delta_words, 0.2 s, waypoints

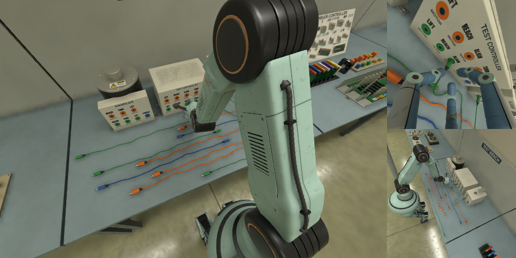R -16 567 532, -20 55 81, 77 -41 48, 28, tips 0 -22 146, 19 11 146, -19 11 146. Base. Head -22 55. Camera 670, 0 82 57, 100 0 0

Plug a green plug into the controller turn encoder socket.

R left 7 down 2 near 6 cw 8 close 1t500500500i500500499m500500500
